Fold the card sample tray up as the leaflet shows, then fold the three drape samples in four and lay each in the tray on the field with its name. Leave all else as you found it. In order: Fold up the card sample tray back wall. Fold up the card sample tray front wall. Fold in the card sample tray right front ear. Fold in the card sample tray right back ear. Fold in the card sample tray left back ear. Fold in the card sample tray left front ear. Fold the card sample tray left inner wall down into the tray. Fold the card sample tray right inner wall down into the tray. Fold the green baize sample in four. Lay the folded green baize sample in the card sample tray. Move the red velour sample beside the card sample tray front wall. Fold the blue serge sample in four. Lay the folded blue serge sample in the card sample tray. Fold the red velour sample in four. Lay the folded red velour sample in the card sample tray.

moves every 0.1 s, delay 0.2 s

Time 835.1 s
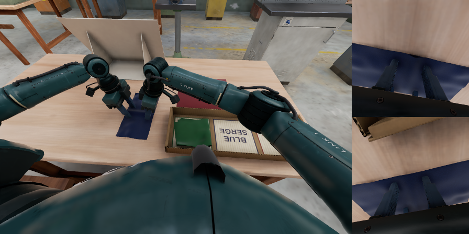C552 R471615335474597503487500401044e550564296 L453614338524597499513498599045e385563286 E510552

hold
R500504500
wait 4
R500504501500500500497 L500504500500500499497
hold
L500504500499500500497
R500504500499500500497
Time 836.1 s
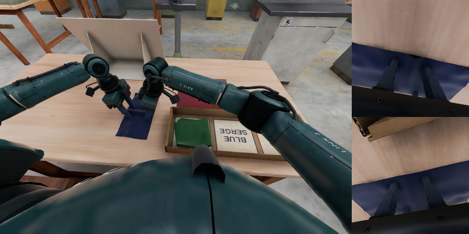C552 R471615335474597504487500401044e550564296 L453613337525597498513498599043e385563286 E510552

L500504500500500500497
R500504500500500500497
L500504500500500500497
R500504501499500500497
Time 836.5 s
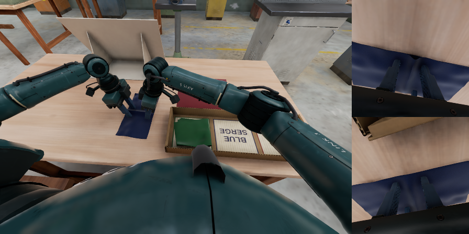C552 R471615335474597503487500401039e550564296 L453613337525597498513498599037e385563286 E510552

L500504500499500500497
R500504501500501499497
L500504500500500500497
R501504500500500500497
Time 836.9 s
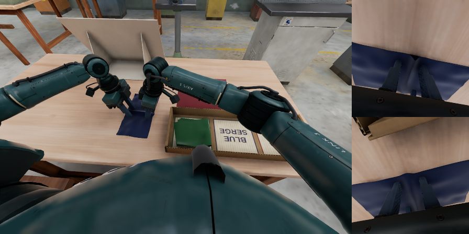C552 R471615335474597503487500401034e550564296 L453613337525597498513499599032e385563286 E510552

L500504500500500500497
R501505500499500500497
L499504500500500500497
hold
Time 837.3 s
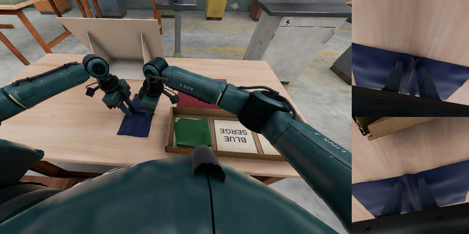C552 R471615335474596504487500401029e550564296 L453613337525597498513498599028e385563286 E510552

hold
L500505500499500501500
hold
L499504500
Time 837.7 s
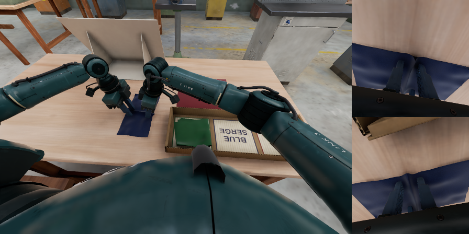C552 R471615335474596503487500401026e550564296 L453613337526597499513498599025e385563286 E510552

R501504500 L499504500500500500504
hold
hold
R501505500 L500505500499500500497
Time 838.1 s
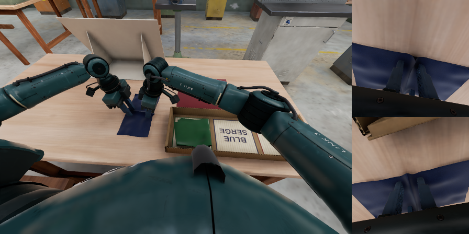C552 R471615335474597503487500401026e550564296 L453613337525597498513498599027e385563286 E510552

hold
hold
hold
hold
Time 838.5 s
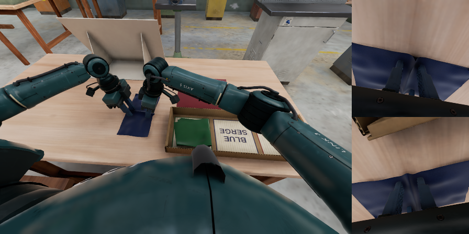C552 R471615335474596504487500401026e550564296 L453613338525597498513499599026e385563286 E510552

R500505500499500499497 L499504500500500500497
hold
R501505500500500500497 L499505500500500500497
hold
R501504500499501500497 L499504500500500501497
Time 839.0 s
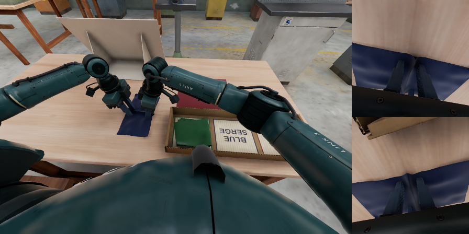C552 R471615335474597503487500401022e550564296 L453613337525597498513498599022e385563286 E510552

hold
R501505501499500499497 L500504500499500500497
hold
R501505500500500499497 L500505500500500500497
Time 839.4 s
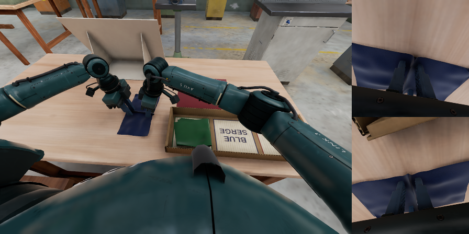C552 R471615335474596504486500401017e550564296 L453613337525597498513498599017e385563286 E510552

hold
R501505500499500500497 L499504500500500501497
hold
R501505500499500500497 L499504500499500500497
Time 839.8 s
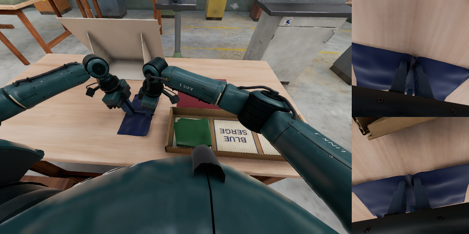C552 R471615335474597504487501401012e550564296 L453613337525597499513498599013e385563286 E510552

hold
R501504500499501499497 L500505501500500500497
R501505500
R501505500500500499497 L499504500500500500497
